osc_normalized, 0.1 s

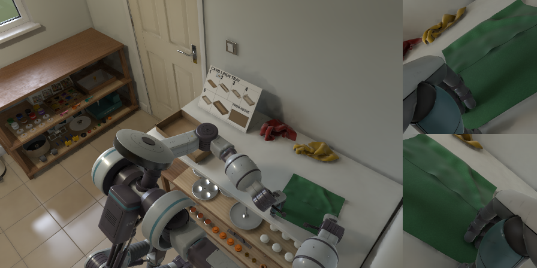R 637 -617 821, 0 0 -100, 98 21 0, 37, tips 22 29 153, 29 86 154, 6 85 154. L 587 -379 821, 0 -1 -100, -99 -16 0, 35, tips 21 -29 153, 30 -85 155, 6 -85 154. Base. Camera -260 -816 2293, 47 53 -71, 71 -70 -6

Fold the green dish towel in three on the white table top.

[0.010, 0.002, -0.003, 0.000, 0.000, 0.000, 0.44, 0.000, 0.000, 0.000, -0.001, -0.006, 0.000, 0.000, -0.018, -0.002, 0.004, 0.001, 0.000, 0.000, 0.000, 0.000, 0.67, 0.003, -0.019, -0.003, 0.000, 0.013, 0.001, 0.000, 0.009, 0.000, 0.000, 0.000, 0.000]
